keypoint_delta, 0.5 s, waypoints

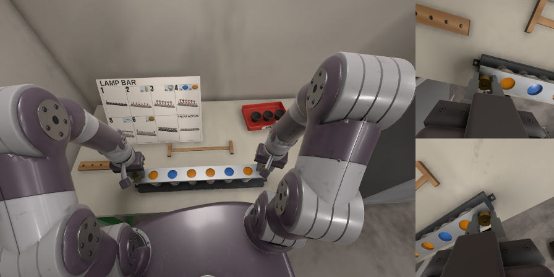R 210 632 289, 0 100 -1, 95 -1 -32, 27. L -262 637 269, 0 100 0, 99 0 11, 27. Base. Camera 743, 0 83 56, 100 0 0

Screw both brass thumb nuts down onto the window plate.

R501501500539499507457500497 L501501498464499476534499519 B500500500
